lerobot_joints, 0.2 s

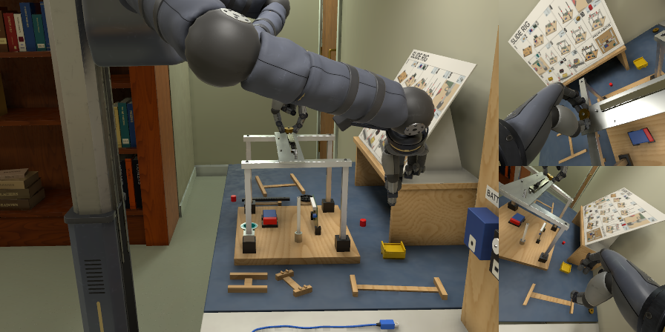R joints 51 56 -72 80 117 -48 -73, 529 -262 1034, 4 13 -99, 31 94 14, 44, tips 15 18 124, 24 76 125, 6 76 125, -10 40 66, -21 39 60. L joints 78 32 -120 135 24 -93 123, 368 106 1074, 0 0 -100, -99 -15 0, 18, tips 14 -30 124, 24 -63 125, 6 -64 125, -10 -43 56, -22 -42 50. Torso joints 940. Base. Camera 251 -1112 1362, 1 95 -30, 100 -2 -2
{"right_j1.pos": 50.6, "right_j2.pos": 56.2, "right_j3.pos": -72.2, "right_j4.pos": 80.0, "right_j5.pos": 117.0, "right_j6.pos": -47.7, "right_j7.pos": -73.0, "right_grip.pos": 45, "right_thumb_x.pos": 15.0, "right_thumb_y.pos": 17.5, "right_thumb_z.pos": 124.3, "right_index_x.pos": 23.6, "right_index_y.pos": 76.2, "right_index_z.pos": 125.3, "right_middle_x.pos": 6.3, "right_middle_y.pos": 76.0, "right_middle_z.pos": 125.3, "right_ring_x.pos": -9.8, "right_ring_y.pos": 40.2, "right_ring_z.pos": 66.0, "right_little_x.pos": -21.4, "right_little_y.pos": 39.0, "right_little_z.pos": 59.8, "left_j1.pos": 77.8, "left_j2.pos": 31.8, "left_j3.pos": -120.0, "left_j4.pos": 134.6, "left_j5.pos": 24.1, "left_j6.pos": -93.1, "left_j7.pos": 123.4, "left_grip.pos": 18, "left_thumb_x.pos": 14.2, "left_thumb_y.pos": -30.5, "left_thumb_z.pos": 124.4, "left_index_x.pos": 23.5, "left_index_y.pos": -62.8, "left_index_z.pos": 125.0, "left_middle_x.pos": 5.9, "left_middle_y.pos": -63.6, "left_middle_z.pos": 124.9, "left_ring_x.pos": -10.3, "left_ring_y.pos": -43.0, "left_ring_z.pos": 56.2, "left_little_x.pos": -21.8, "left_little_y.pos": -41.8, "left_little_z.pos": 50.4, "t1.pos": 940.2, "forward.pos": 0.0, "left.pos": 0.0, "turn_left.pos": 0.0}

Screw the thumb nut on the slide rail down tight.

{"right_j1.pos": 50.7, "right_j2.pos": 56.3, "right_j3.pos": -72.2, "right_j4.pos": 80.2, "right_j5.pos": 116.9, "right_j6.pos": -47.7, "right_j7.pos": -72.8, "right_grip.pos": 46, "right_thumb_x.pos": 14.7, "right_thumb_y.pos": 17.4, "right_thumb_z.pos": 124.3, "right_index_x.pos": 23.6, "right_index_y.pos": 76.1, "right_index_z.pos": 125.3, "right_middle_x.pos": 6.4, "right_middle_y.pos": 75.9, "right_middle_z.pos": 125.3, "right_ring_x.pos": -9.8, "right_ring_y.pos": 40.2, "right_ring_z.pos": 66.1, "right_little_x.pos": -21.2, "right_little_y.pos": 39.0, "right_little_z.pos": 59.9, "left_j1.pos": 79.9, "left_j2.pos": 34.2, "left_j3.pos": -122.3, "left_j4.pos": 135.9, "left_j5.pos": 21.3, "left_j6.pos": -87.3, "left_j7.pos": 117.7, "left_grip.pos": 3, "left_thumb_x.pos": 14.1, "left_thumb_y.pos": -42.6, "left_thumb_z.pos": 121.3, "left_index_x.pos": 22.7, "left_index_y.pos": -56.6, "left_index_z.pos": 123.4, "left_middle_x.pos": 5.7, "left_middle_y.pos": -57.1, "left_middle_z.pos": 122.2, "left_ring_x.pos": -10.4, "left_ring_y.pos": -43.3, "left_ring_z.pos": 56.1, "left_little_x.pos": -21.4, "left_little_y.pos": -41.8, "left_little_z.pos": 50.3, "t1.pos": 939.3, "forward.pos": 0.0, "left.pos": 0.0, "turn_left.pos": 0.0}
